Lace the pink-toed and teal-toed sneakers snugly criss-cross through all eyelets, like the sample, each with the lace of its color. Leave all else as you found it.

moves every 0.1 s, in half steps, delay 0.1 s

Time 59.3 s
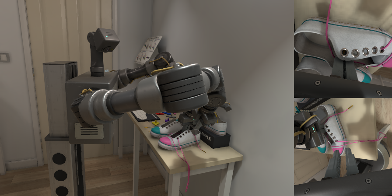C514 R558575444492581558522558422012e521517355 L557608492487595529409500458003e526513514

R512468466487572561500 L547496514480528492500e514498559
R511468465485572560500 L541492509475544488500e512486585
R511470465483572561500 L534490507471560482500e504472598
R509468465482572559500 L527488506474572479500
R509468465481572557500 L518490502486586484500
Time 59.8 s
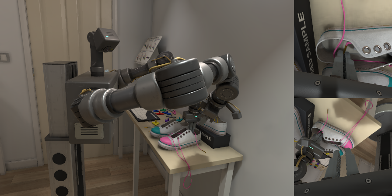C514 R561567435485582556445540426012e520514356 L568607495501599514401503485003e529512528

R507470466483568555500e501478516 L510492499501594491500
R507478472485554543500e498472518 L509494497513600495500e494486500
R506486481489536529500e496476514 L507494496518602496500e496492493
R504492492494518515500 L508496497520600497500e499498496
L506496500522600497500e497494491
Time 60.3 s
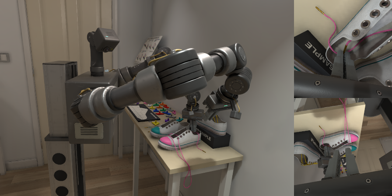C514 R563561428480582554408502462012e520509359 L571606495516599506420509559003e527507535

L506496500523600499500e497498492
L507494496525600500500
L508494493527600504500e498500488
L509492489527600504500e499500485
L510492486525602506500e502504489
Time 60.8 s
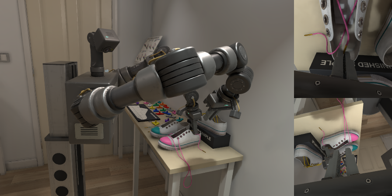C514 R563561428479582554407500464012e520509360 L573604494523597509490493599003e526505532

L511492483526602508500e498498482
L511492477526596508500e501506478
L512494466523590507500e502512474
L514500447516576509500e507524464
L513508428506560511500e512538460
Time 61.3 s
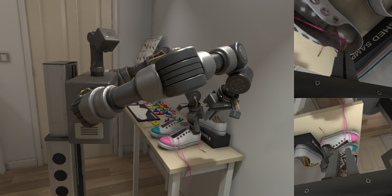C514 R563561428479582554407500464012e520509359 L575603489525596510565475572003e526507528

R500500500 L505530416486542509500e522552484
L495550411470530506500
L494546409460528505500
L499530405454532507500
L504518401453536505500
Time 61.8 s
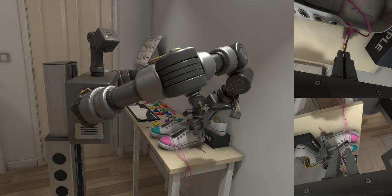C514 R563561428479582554407500464012e520509359 L576610470520597490588486545003e531518525

L505516403454536503500
L501520441471528501500
L495526485486518503500
L491534522503508503500
L488538538512504504500
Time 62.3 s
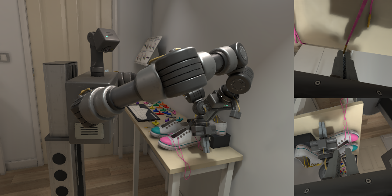C514 R563561427479582554407500464012e520509359 L577615453510591460597499523003e535529530

L492534532514500504500
L496526518511500502510
L498514507
L499506503
hold
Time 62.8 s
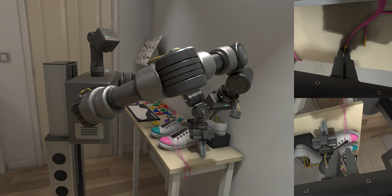C514 R563561428479582554407500464012e520509359 L575622459507594467598500522009e535531529

L500498500
L500486500
L500468500500498500500
L496438508500490500500
R499502503 L489412517500478500500
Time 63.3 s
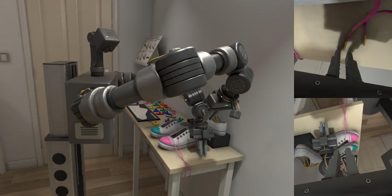C514 R563561428479582554407500464012e520509359 L575620459508594467598500522013e535530529

R503512516494496496500 L481390530502462499500
R510526535489492491500 L474382541503448501500
R521552569480484484500 L468382549501436504500
R532572595472478480500 L464392555498430507500e465422546
R538586612467474477500 L459412558498420518500e467436541
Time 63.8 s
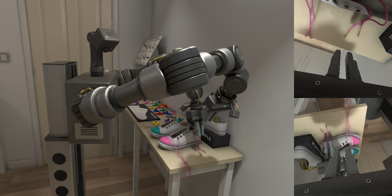C514 R565566434481586547409502460012e524508366 L570595466517594472585500553013e530512539

R539586614465472478500 L452432565498412526500
R538590612465472478500 L447446567500404532500
R539590609465472478500 L442452566503400533500
R531594597468480481500 L440454567505396532500e472458522
R523596579472488486500 L441454569506394530500e460442518
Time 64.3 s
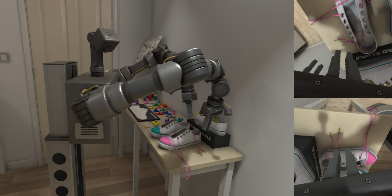C514 R574587460489598518421502439012e536509404 L559578481515598484526511596013e524501548

R512602555479500488500 L441454569509394527500e448430516
R506604536486508490500 L443456568508394523500e451442525
R501584523493510492500 L447468567498400520500e466474560
R503556514496508493500 L452484569486406513500e477508605
R503526508 L455502572470412510500e478540651
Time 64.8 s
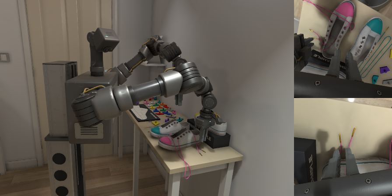C514 R577610474498600501422499437012e540522427 L545567497504600495442506581013e513489556

L457512574458418508500
R498500501 L457516574451420510500
L461516570448422516500
L462516568448426522500
L462516563450432526500
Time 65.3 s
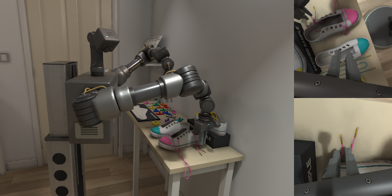C514 R577614475500600500421500439012e540524428 L535569514508593465403516521013e504504596

L471512550459448522500
L480508534472466516500
L491502516486484509500
hold
hold
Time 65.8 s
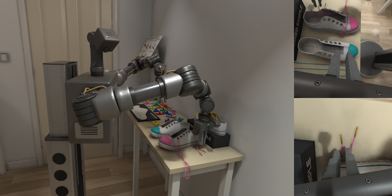C514 R577614475500600500421500439012e540524428 L529572525513581443402501479013e487522619

hold
hold
R502524499500510500500
R504546499500518500500
R502552499500516500500
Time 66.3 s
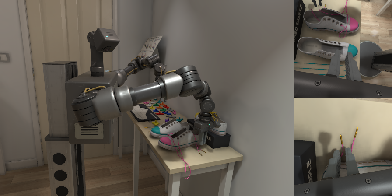C514 R577615475500600500420500440012e540525428 L529572525512581443402500479013e487522619

R503538501
R501522502499502498500
R500510500
R500504500
hold
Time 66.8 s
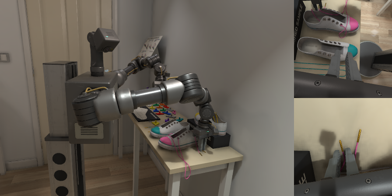C514 R578623475500600500416500446012e542531429 L529572525512581443402500479013e487522619

R499504498500500500488
hold
hold
hold
hold
hold
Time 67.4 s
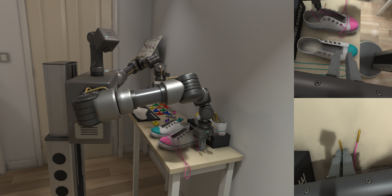C514 R578623475500600500416500446002e542531429 L529572525512581443402500479013e487522619

R502500499
R502492499
R502482499
R500472500
R498476501
R498486501
hold
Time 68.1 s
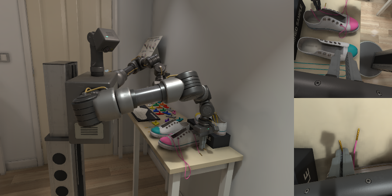C514 R578619475500600500416500446002e541529429 L529572525512581443402500479013e487522619

hold
hold
R500486500 L502500499
R498468501500498500500 L504500501500502500500
R499430503502484495500e486442490 L507502502500504500500
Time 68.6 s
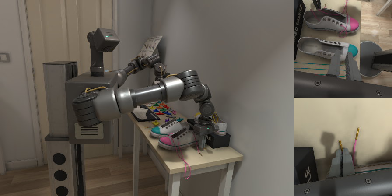C514 R578618475500600500416500446002e541528429 L529572525512581443402500479013e487522619

R499396503503466490500 L506502504500504500500
R495372498505446484500 L503500503
R486370490507432483500
R472380474513420489500
R458394457516416499500
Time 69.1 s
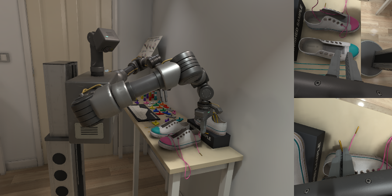C514 R577594475509599504437509422002e536509422 L530572526511581442402500481013e488523619

R445408445522412503500e460436376
R440412440525410504500
R434412438528408501500
R434412438532408495500
R436412437535410492500
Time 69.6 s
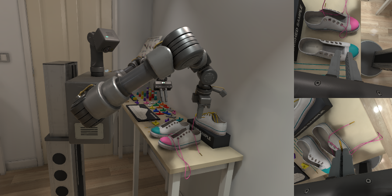C514 R564571462499597526505526403002e525494394 L530572526511581442402500481013e488523619

R440412436538414487500
R453408436541420484500
R469400433544424479500
R489388425549430475500
R506378420552436472500
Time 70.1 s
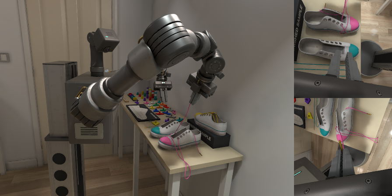C514 R552548447484586549568546442002e512491366 L530572526511581442402500481013e488523619

R516376416555440469500
R518376418555444464500
R519378420555450462500
R519378420556454460500
R518382422555460458500
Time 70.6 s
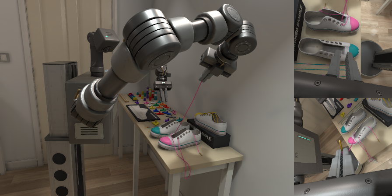C514 R554519428475564573594535502002e502492354 L530572526511581443402500481013e488523619

R517392427552468461500
R515410438542478473500
R512432454529488486500
R506456475515494495500
R504474488508498499500
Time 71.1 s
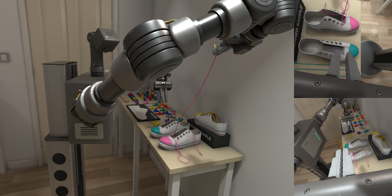C514 R558495411470541586595502532002e503498350 L530572526511581443402500481013e488523619

hold
R501500502
R496510518496500499500
R487522542490502497500
R475540582483502493500
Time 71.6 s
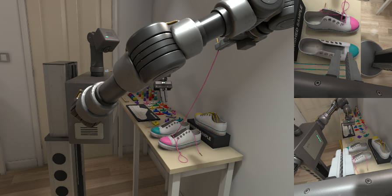C514 R558492410469538587594500533002e504498351 L530572526511581443402500481013e488523619

R465556615477502493500
R459566634471502491500
R459574639470504491500
R463578627469504489500
R466588611468504488500
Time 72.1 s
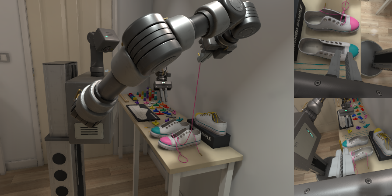C514 R550505437473556578595501532002e503494354 L530572526511581443402500481013e488523618

R475610576464502487500
R483632542459502486500
R489650517455502486500
R492658507452502485500
R491662505451500485500
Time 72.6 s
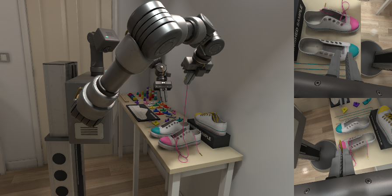C514 R545533453482580558595500530002e504485365 L530572526511581443402500481013e488523618

R492660507451500485500
R496654512449502486500e541484615
R501646516449506486500
R510636524444510485500e561516659
R520624533444514485500
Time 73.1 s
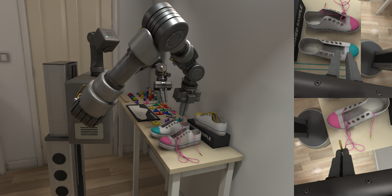C514 R543571456493598520596501528002e513481390 L530572526511581443402500481013e488523618

R529612543442514484500
R535598547442512484500e527564715
R531578547451506487500e521580679
R522558541463502491500e519584629
R513538527479500494500e514562573
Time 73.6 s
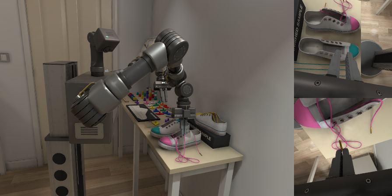C514 R550598465504596474598501519002e523494435 L530572526511581443402500481013e488523618

R506522513490500497500e510538535
R501508504
hold
hold
hold
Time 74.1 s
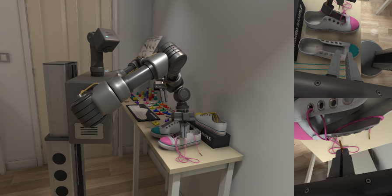C514 R552603469507593465598500519002e525503445 L530572526511581443402500481013e488523618

hold
hold
R499502503500502500509
R496504508e508514504
R496506512e510518503
R498506511e510518503
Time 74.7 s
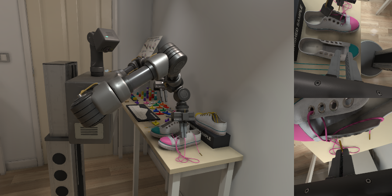C514 R551603470506593465598500518003e526504445 L530572526511581443402500481013e488523619

R499504511
R498504513
R496506514
R498506511502500499500
R498506507516500499500
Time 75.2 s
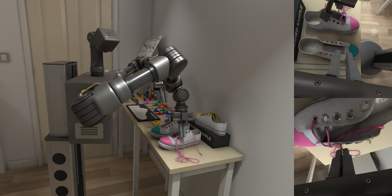C514 R551605473506593465598500518003e526507447 L530572526511581443402500481013e488523619

R499506503533500497500
R500506500543498496500
R500506500547498495500 L500500494
R499506503547498495509 L504506488502500499500
R499504504545496495500 L509516478503500497500
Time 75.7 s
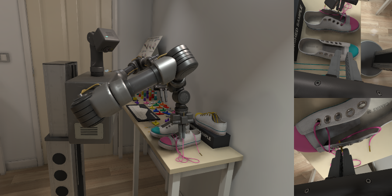C514 R551606474510599493598491518003e533506429 L530572526511581443402500481013e488523618

R499504504543494496500 L520532453509500495500
R499504503543494496500 L527544432514500491500
R499504503543494496500 L534552414516500490500
R501504502544492498500 L536556407517498488500
R501504502543490502500 L537558405517498488500e600484384
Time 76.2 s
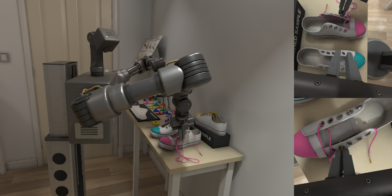C514 R550607475514595530597481517003e537512402 L536581511516585450402507482013e502520607

R499502503542490505500 L537560405519498487500e595488370
R499502503542492507500 L537558409517498488500e582494369
R499502503539492508500 L533552417516498490500e567502380
R501502502525494506500 L526538438510500492500e544502407
L517524463507500496500e526502438
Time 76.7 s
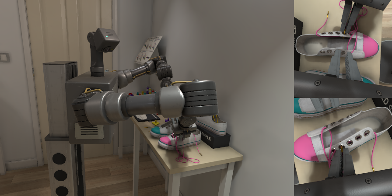C514 R550607475506579561596480517003e537528377 L545595490524590463403518483013e524518578

L507510485503500497500e512500473
L501504497
hold
hold
hold
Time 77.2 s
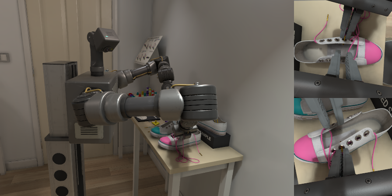C514 R550607476506578562596480517003e537531375 L546597486525590465404520483013e527519570

hold
L506518492499498498500
L513538483
R500500500502500499500 L516550480
L515544482
L509532489
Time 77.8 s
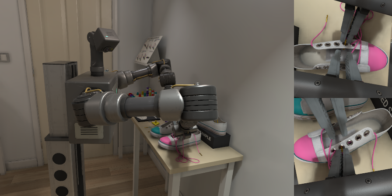C514 R550607476506578562596479517003e537531375 L548604483526590465404521482013e530523567

L506522492
L504514494
hold
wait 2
L500500500500500500488
hold
